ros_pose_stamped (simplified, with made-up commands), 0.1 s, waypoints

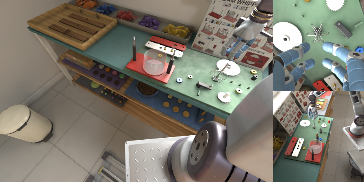R 699 -267 169, 0 1 -100, -41 91 1, 22, tips 18 -23 146, 18 16 145, -18 15 145, -18 -16 146. Head -5 56. Camera 301 184 534, 55 -5 -83, -9 -100 0
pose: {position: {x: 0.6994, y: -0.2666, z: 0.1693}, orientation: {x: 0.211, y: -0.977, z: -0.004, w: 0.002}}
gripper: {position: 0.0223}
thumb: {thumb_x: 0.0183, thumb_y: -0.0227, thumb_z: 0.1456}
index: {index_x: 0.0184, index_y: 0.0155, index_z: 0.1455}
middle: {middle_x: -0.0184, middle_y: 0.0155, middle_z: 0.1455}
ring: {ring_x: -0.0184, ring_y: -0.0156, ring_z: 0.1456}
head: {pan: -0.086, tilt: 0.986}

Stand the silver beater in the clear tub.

pose: {position: {x: 0.6992, y: -0.2679, z: 0.1599}, orientation: {x: 0.210, y: -0.978, z: -0.001, w: 0.002}}
gripper: {position: 0.0202}
thumb: {thumb_x: 0.0183, thumb_y: -0.0181, thumb_z: 0.1456}
index: {index_x: 0.0184, index_y: 0.0153, index_z: 0.1455}
middle: {middle_x: -0.0184, middle_y: 0.0153, middle_z: 0.1455}
ring: {ring_x: -0.0184, ring_y: -0.0149, ring_z: 0.1450}
head: {pan: -0.075, tilt: 0.986}
